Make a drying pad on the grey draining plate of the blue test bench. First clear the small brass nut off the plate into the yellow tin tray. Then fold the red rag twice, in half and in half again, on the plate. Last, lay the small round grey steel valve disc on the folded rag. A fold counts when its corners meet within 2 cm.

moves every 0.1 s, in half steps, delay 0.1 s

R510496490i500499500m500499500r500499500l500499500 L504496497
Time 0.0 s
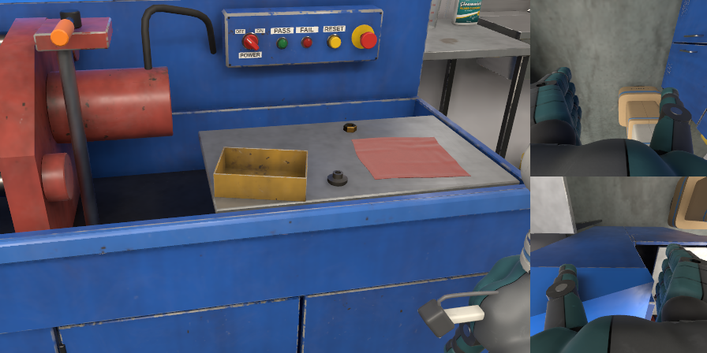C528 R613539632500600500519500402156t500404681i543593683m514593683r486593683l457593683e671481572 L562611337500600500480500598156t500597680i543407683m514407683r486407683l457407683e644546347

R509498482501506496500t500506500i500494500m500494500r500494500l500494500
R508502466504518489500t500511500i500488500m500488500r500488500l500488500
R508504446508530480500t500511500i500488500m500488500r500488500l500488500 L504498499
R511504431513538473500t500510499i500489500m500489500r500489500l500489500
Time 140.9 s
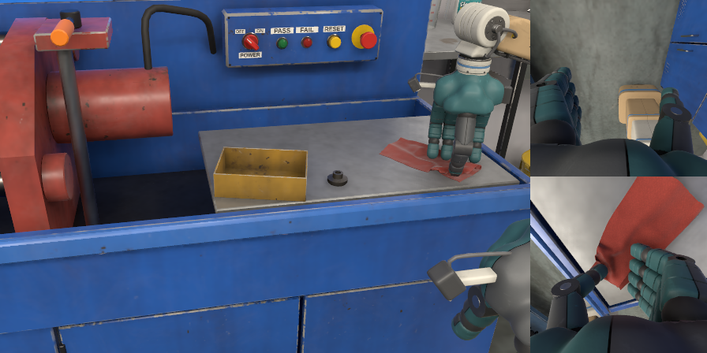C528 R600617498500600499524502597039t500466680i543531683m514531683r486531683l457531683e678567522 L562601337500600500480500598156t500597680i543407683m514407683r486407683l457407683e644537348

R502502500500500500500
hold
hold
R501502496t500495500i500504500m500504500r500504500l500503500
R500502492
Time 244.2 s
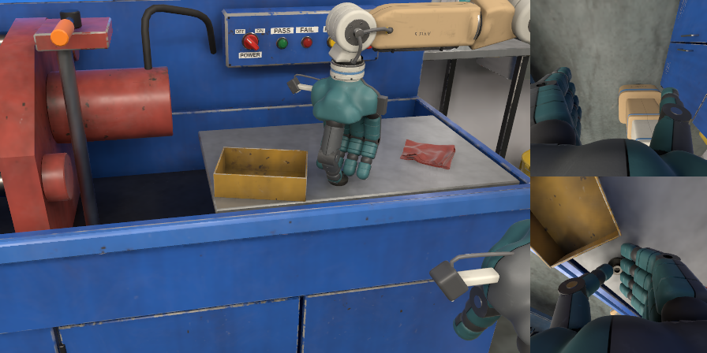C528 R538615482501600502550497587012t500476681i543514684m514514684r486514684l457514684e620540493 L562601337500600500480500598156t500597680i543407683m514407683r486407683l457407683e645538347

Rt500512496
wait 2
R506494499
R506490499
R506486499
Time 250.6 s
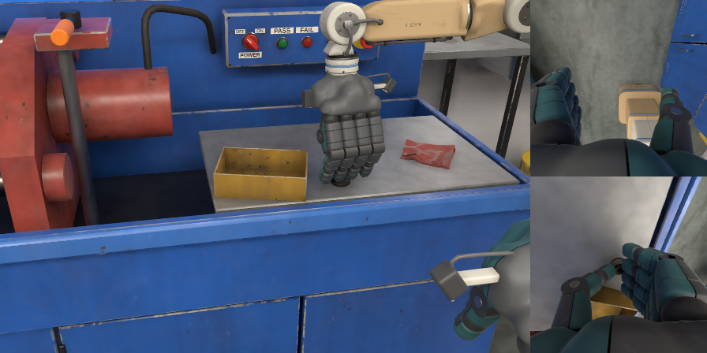C528 R539615482505599487536486408010t500481681i543516683m514516683r486516683l457516683e619536497 L562601337500600500480500598156t500597680i543407683m514407683r486407683l457407683e645538347

Ri500495500l500495500
hold
hold
Ri500495500l500495500
hold
Ri500494500l500494500
Rt500504498i500499499m500499499r500499499l500499499
Rt500506498i500498499m500498499r500498499l500498499
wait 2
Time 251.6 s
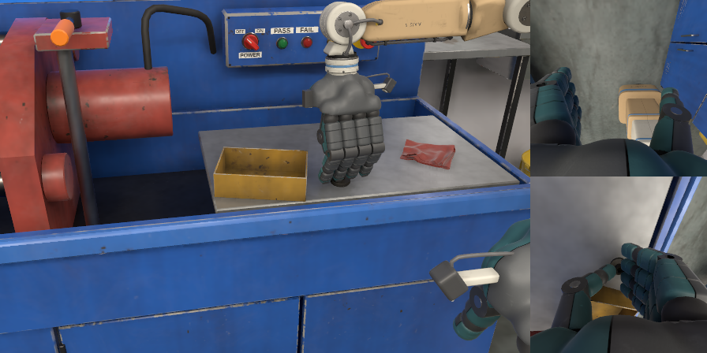C528 R539615482505599487536486408008t500482680i543515683m514515683r486515683l457515683e619536497 L562601337500600500480500598156t500597680i543407683m514407683r486407683l457407683e645538347

R506494499
R506490499
R506486499
R506484499
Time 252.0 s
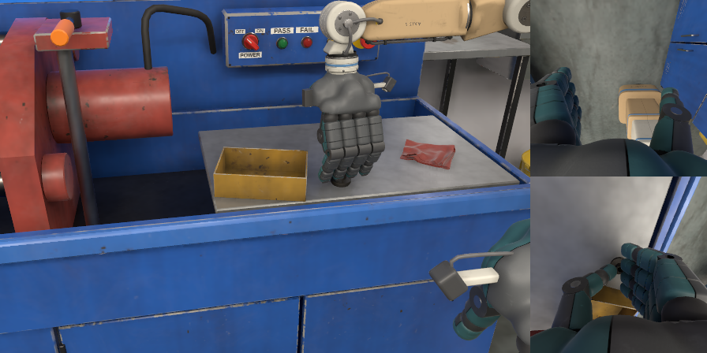C528 R539614482505599487536486408006t500483680i543515683m514515683r486515683l457515683e619536497 L562601337500600500480500598156t500597680i543407683m514407683r486407683l457407683e645538347

R506482499t500503499r500499500
R506480499t500503499i500498500m500498500r500498500l500498500
R506482499t500498501i500501500m500501500r500501500l500501500
R506488499t500502502i500496501m500496501r500496501l500496501
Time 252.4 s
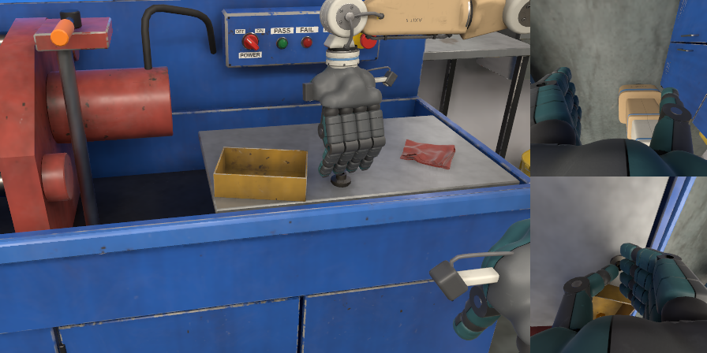C528 R539612482505599487536486408001t500486679i543513683m514513683r486513683l457513683e619537498 L562601337500600500480500598156t500597680i543407683m514407683r486407683l457407683e645538347

Rt500502502
Rt500497500i500501500m500501500r500501500l500501500
R508494498t500490500i500509500m500509500r500509500l500509500
R510494498502500502500t500484499i500512499m500512499r500512499l500512499
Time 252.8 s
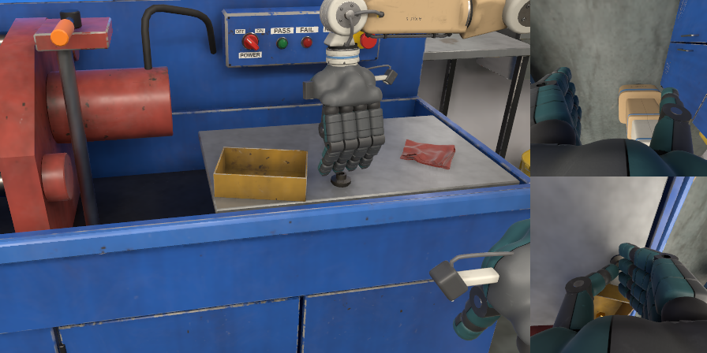C528 R539611482505599487536486408000t500486680i543512684m514512684r486512684l457512684e619537498 L562601337500600500480500598156t500597680i543407683m514407683r486407683l457407683e645538347

R510496498t500486500i500513500m500513500r500513500l500513500
R511498496502500502500
R509498496
R509500496502500500500
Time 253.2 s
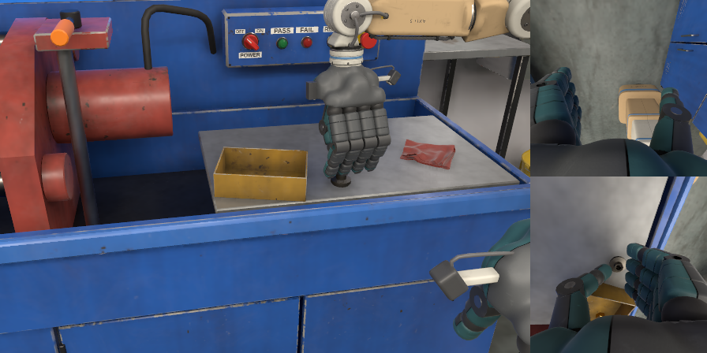C528 R540611482504599489536488407027t500473680i543525683m514525683r486525683l457525683e621539499 L562601337500600500480500598156t500597680i543407683m514407683r486407683l457407683e645538347

R507502497504500499500
R507508497
R506510499500500502500
R506510501
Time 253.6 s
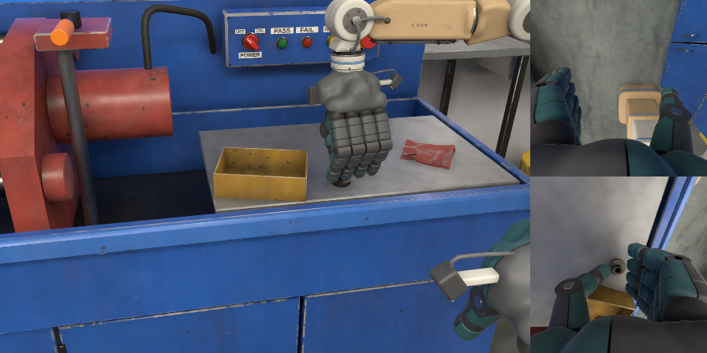C528 R541613481504599490536489407029t500471680i543526684m514526684r486526684l457526684e621540497 L562601337500600500480500598156t500597680i543407683m514407683r486407683l457407683e645538347

R506508499
R506506499
R504502499
hold
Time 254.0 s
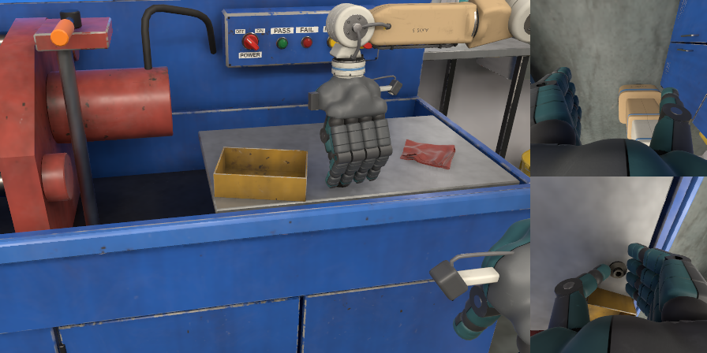C528 R541616482504599490536489407030t500471680i543526684m514526684r486526684l457526684e622540497 L562601337500600500480500598156t500597680i543407683m514407683r486407683l457407683e645538347

hold
R506496497502500502500
R506496497504500501500i500497500m500497500r500497500l500497500
R506494497504500501500i500495500m500495500r500495500l500495500
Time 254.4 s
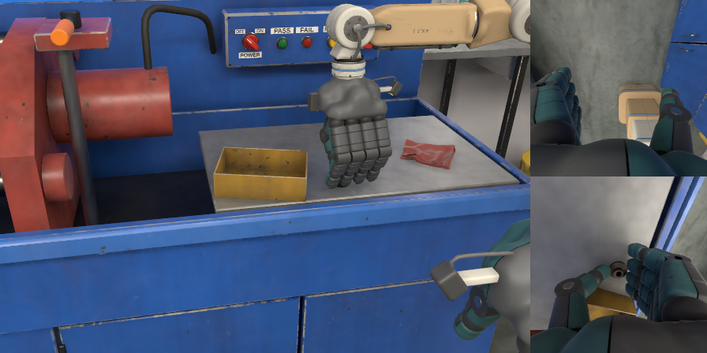C528 R541616482503600491536490407030t500471680i543526684m514526684r486526684l457526684e622540497 L562601337500600500480500598156t500597680i543407683m514407683r486407683l457407683e645538347

Ri500495500m500495500r500495500l500495500
Ri500495500m500495500r500495500l500495500
Ri500495500m500495500r500495500l500495500
Ri500495500m500495500r500495500l500495500
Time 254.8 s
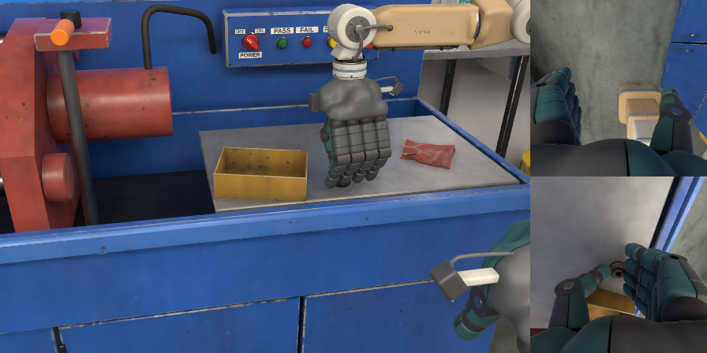C528 R541616481503600493536492407025t500471680i543521684m514521684r486521684l457521684e622541496 L562601337500600500480500598156t500597680i543407683m514407683r486407683l457407683e645538347

Ri500495500m500495500r500499500l500495500
Ri500495500m500495500r500501500l500495500
Ri500495500m500495500l500495500
Ri500494500m500494500l500494500
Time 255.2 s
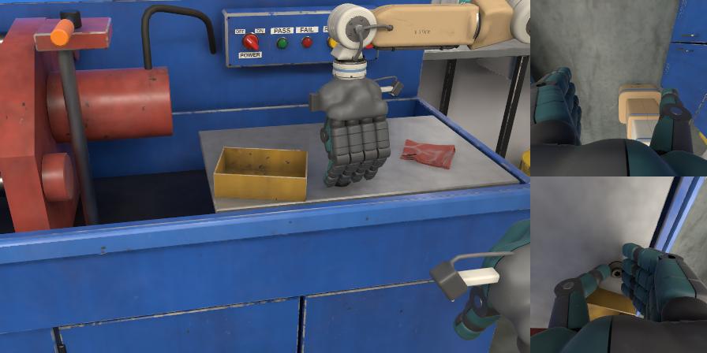C528 R541616481503600493536492407020t500470680i543517684m514517684r486517684l457517684e622541496 L562601337500600500480500598156t500597680i543407683m514407683r486407683l457407683e645538347

hold
Ri500494500m500494500l500494500
Ri500494500m500494500l500494500
Ri500494500m500494500l500494500
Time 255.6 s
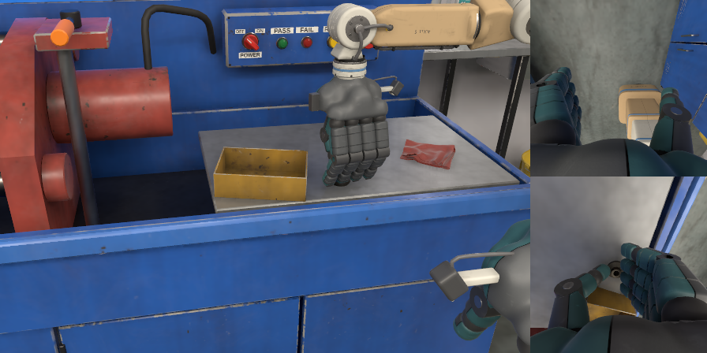C528 R541615481503600493536492407018t500470680i543514684m514514684r486514684l457514684e622541496 L562601337500600500480500598156t500597680i543407683m514407683r486407683l457407683e645538347

Ri500498499m500498499r500498499l500498499
Rt500505499i500497499m500497499r500497499l500497499
Rt500509497i500496498m500496498r500496498l500496498
Rt500512497i500495498m500495498r500495498l500495498
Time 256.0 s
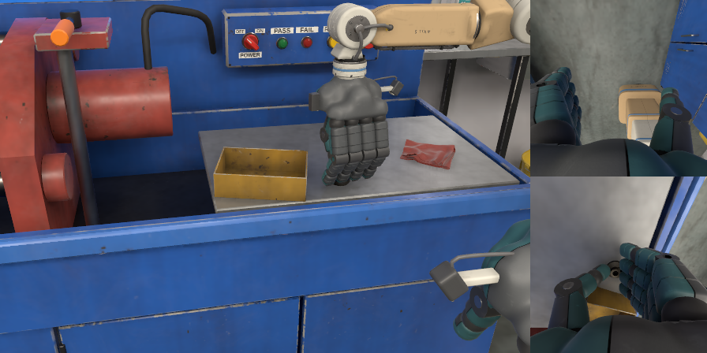C528 R541615481503600493536492407016t500471680i543512684m514512684r486512684l457512684e622541496 L562601337500600500480500598156t500597680i543407683m514407683r486407683l457407683e645538347

Rt500510497
Rr500495498
Ri500495498m500495498l500495498
hold
hold
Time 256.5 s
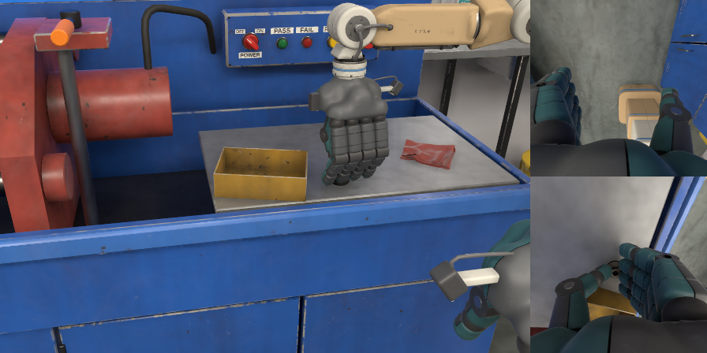C528 R541615481503600493536492407012t500474679i543512683m514512683r486512684l457512683e622541496 L562601337500600500480500598156t500597680i543407683m514407683r486407683l457407683e645538347

R506496499
R506492499
R506488499
R504482499
R504480499
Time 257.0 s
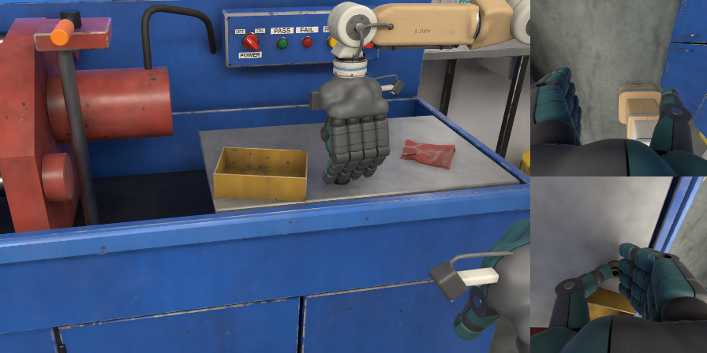C528 R541615481503600493536492407012t500474679i543511683m514511683r486512683l457511683e622541497 L562601337500600500480500598156t500597680i543407683m514407683r486407683l457407683e645538347

R504478499
R504478499
R504478499
hold
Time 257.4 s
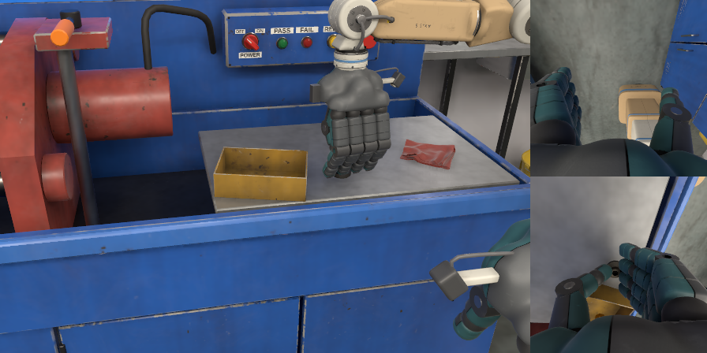C528 R541612481503600493536492407012t500474679i543511683m514511683r486512683l457511683e622541498 L562601337500600500480500598156t500597680i543407683m514407683r486407683l457407683e645538347

R504492497
hold
hold
R516490507500502500500
R527486515
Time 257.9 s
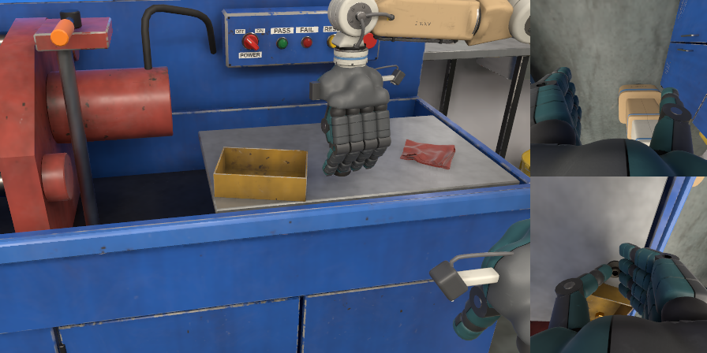C528 R541610481503600493536492407012t500474679i543511683m514511683r486512683l457511683e622541498 L562601337500600500480500598156t500597680i543407683m514407683r486407683l457407683e645538347

R540482527
R550482535500502500500
R559484539500504500500
R561488541
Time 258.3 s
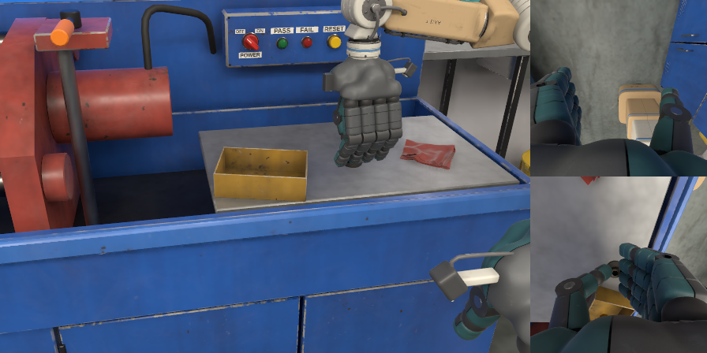C528 R548607487502600493535492407012t500474679i543511683m514511683r486512683l457511683e629547505 L562601337500600500480500598156t500597680i543407683m514407683r486407683l457407683e645538347

R561490541500504498500
R559494543
R561496543500502498500
R561498541500504498500
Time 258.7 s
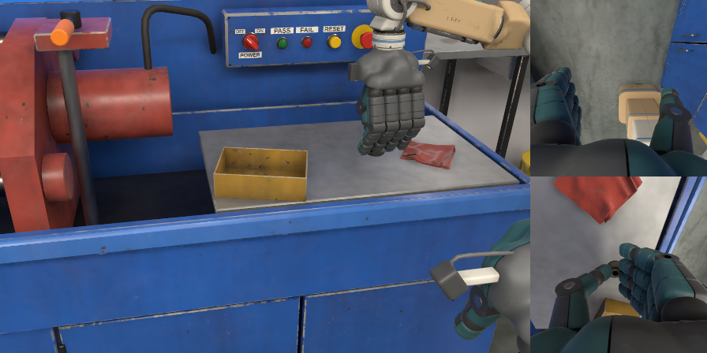C528 R561606496502600493532492406012t500474679i543511683m514511683r486512683l457511683e641553517 L562601337500600500480500598156t500597680i543407683m514407683r486407683l457407683e645538347

R561498541
R561496543500504498500r500494497
R561498543
R561500541500504498500
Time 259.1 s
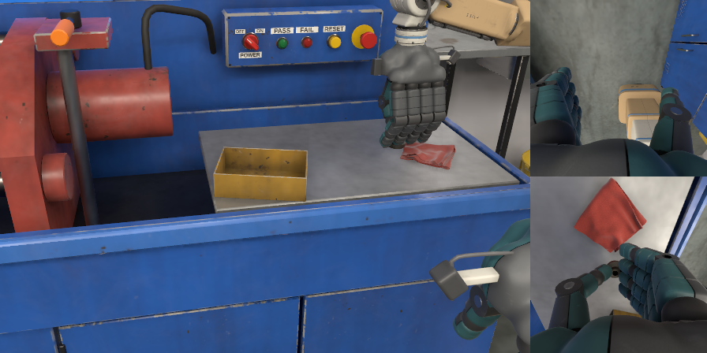C528 R574606506502600492530492405012t500474679i543511683m514511683r486512683l457511683e653554529 L562601337500600500480500598156t500597680i543407683m514407683r486407683l457407683e645537347

R556504538
R551510533
R540514525
R528514517
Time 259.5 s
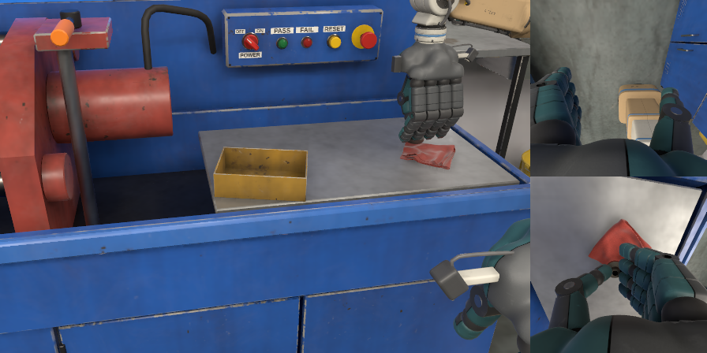C528 R584607514502600492528492404012t500474679i543511683m514511683r486512683l457511683e664552540 L562601337500600500480500598156t500597680i543407683m514407683r486407683l457407683e645537347

R514506508
hold
hold
hold
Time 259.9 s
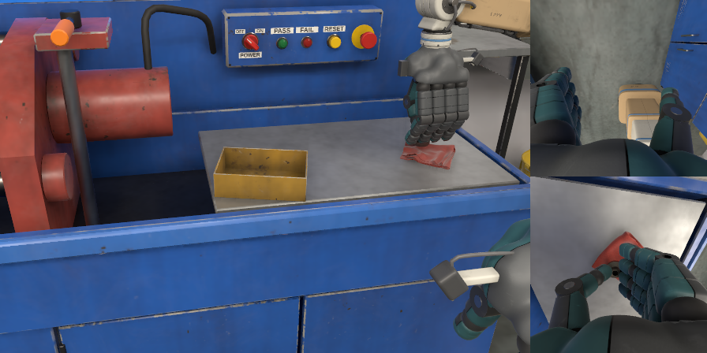C528 R589610517502600492528492404012t500474679i543511683m514511683r486512683l457511683e668552542 L562601337500600500480500598156t500597680i543407683m514407683r486407683l457407683e645537347

L506496499
hold
hold
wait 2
R500498498
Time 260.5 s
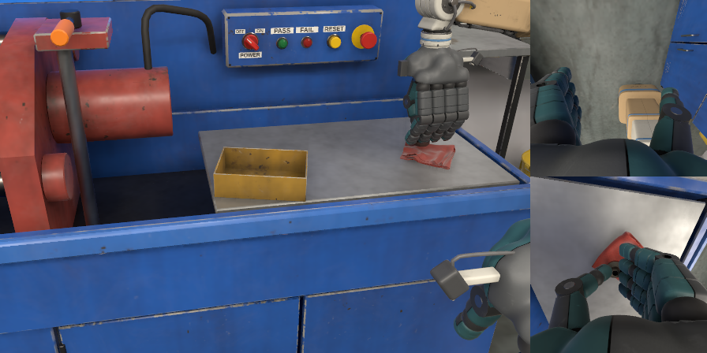C528 R589610517503600492528492404012t500474679i543511683m514511683r486512683l457511683e668552542 L562601337500600500480500598156t500597680i543407683m514407683r486407683l457407683e645537347

R495502497
R495502497
R495502495500500502500
R497504494
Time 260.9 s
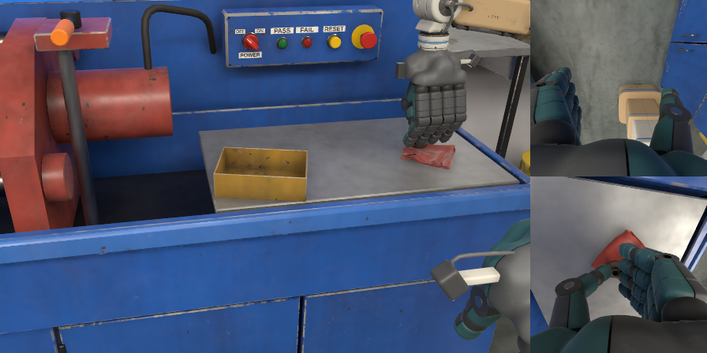C528 R587611517503600492528492404012t500474679i543511683m514511683r486512683l457511683e667553541 L562601337500600500480500598156t500597680i543407683m514407683r486407683l457407683e645537347

R497506494
R499506496
R499504494
R501504494
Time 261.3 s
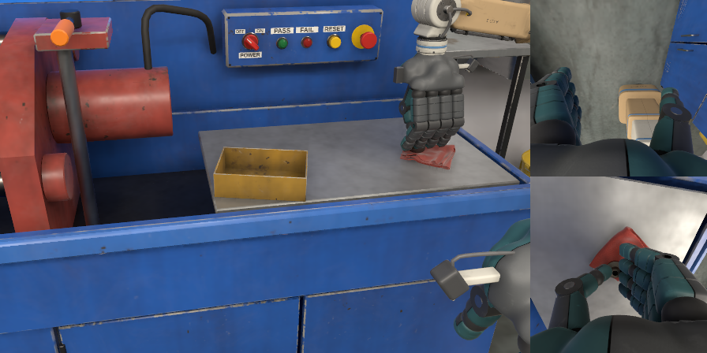C528 R587614516502600492528492404012t500474679i543511683m514511683r486512683l457511683e666554539 L562601337500600500480500598156t500597680i543407683m514407683r486407683l457407683e645537347

hold
hold
hold
hold
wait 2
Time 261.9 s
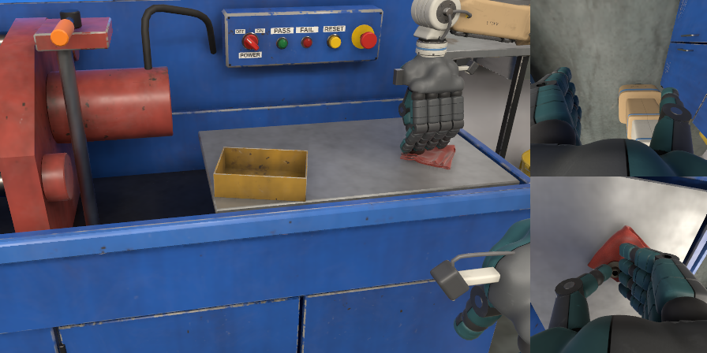C528 R586614515502600492528492404012t500474679i543511683m514511683r486511683l457511683e666555538 L562601337500600500480500598156t500597680i543407683m514407683r486407683l457407683e645537347

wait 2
Rt500504499i500497499m500497499r500496498l500497499
Rt500501500i500499500m500499500r500499500l500499500
Rt500499500i500501500m500501500r500501500l500501500
Rt500499500i500502500m500502500r500502500l500502500
R502498500t500498500i500503500m500503500r500503500l500503500
Rt500497500i500503500m500503500r500503500l500503500
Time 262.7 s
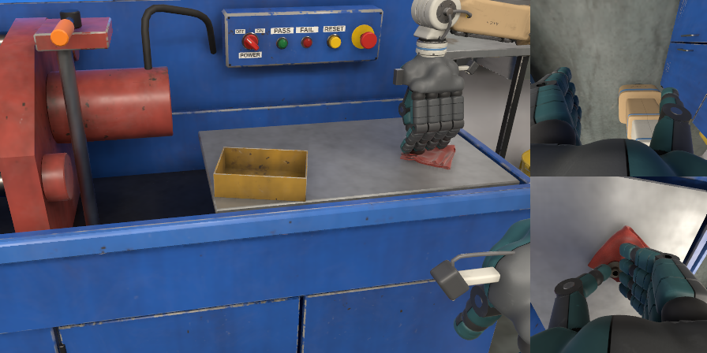C528 R586614515502600492528492404014t500472679i543513684m514513684r486513684l457513684e666555538 L562601337500600500480500598156t500597680i543407683m514407683r486407683l457407683e645537347

Rt500496500i500503500m500503500r500504500l500503500
Rt500496500
Rr500502500
Rr500501500
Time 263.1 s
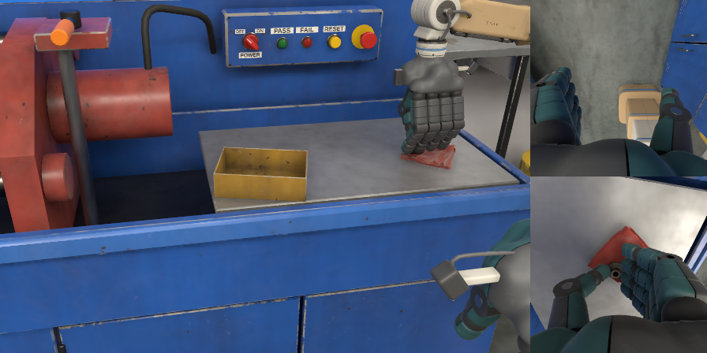C528 R586615516502600492528492404021t500469680i543516684m514516684r486516684l457516684e666555538 L562601337500600500480500598156t500597680i543407683m514407683r486407683l457407683e645537347

R502490500
R504476499t500501500
R506456499i500505500m500505500r500505500l500505500
R511438496502502500500t500502501i500507500m500507500r500507500l500507500
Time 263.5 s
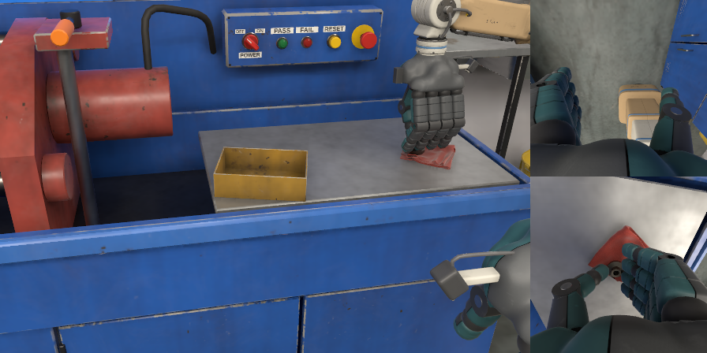C528 R586613516502600492528492404022t500468680i543516684m514516684r486516684l457516684e666554539 L562601337500600500481500598156t500597680i543407683m514407683r486407683l457407683e645537347

R519424494504504499500t500498501i500511500m500511500r500511500l500511500
R531416490504506499500t500491501i500514500m500514500r500514500l500514500
R538414488506508501500t500486500i500516500m500516500r500516500l500516500
R542418488508508500500t500481500i500517500m500517500r500517500l500517500
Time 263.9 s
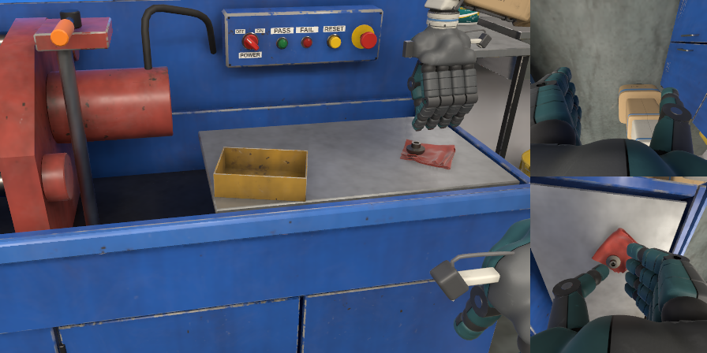C528 R590598514501600495525494403034t500467680i543527684m514527684r486527684l457527684e666548546 L562601337500600500480500598156t500597680i543407683m514407683r486407683l457407683e645537347

R538428488506508501500i500515500m500515500r500515500l500515500
R531442490504506499500t500490500
R521460494504504497500t500496500i500505500m500505500r500505500l500505500
R512480498t500499500
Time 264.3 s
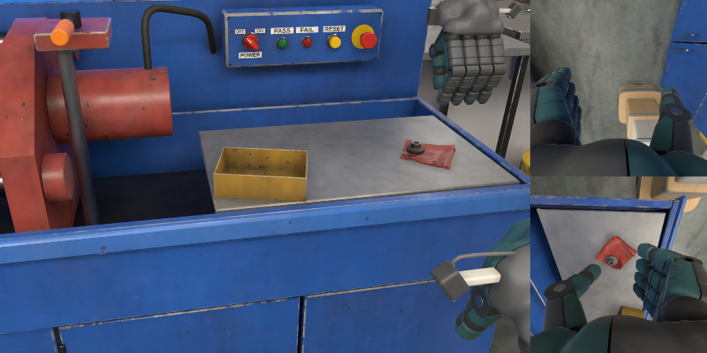C528 R597582512499600500520500402067t500451680i543545684m514545684r486545684l457545684e666541553 L563601337500600500480500598156t500597680i543407683m514407683r486407683l457407683e645537347

hold
R502496500500500500500
hold
hold
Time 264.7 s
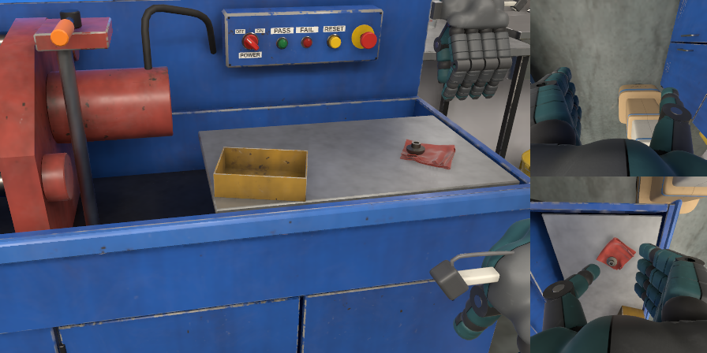C528 R598580512500600500519500402070t500450680i543546684m514546684r486546684l457546684e665540553 L562601337500600500481500598156t500597680i543407683m514407683r486407683l457407683e645537347

hold
hold
hold
hold
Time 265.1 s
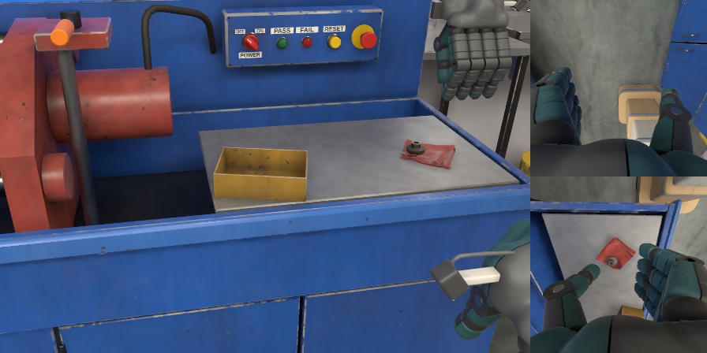C528 R598580512500600500519500402070t500450680i543546684m514546684r486546684l457546684e665540553 L562601337500600500481500598156t500597680i543407683m514407683r486407683l457407683e645537347

hold
hold
hold
hold
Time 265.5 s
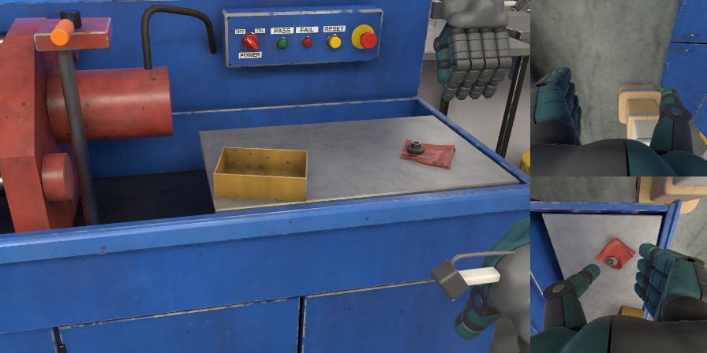C528 R598580512500600500519500402070t500450680i543546684m514546684r486546684l457546684e665540553 L562601337500600500480500598156t500597680i543407683m514407683r486407683l457407683e645537347

done
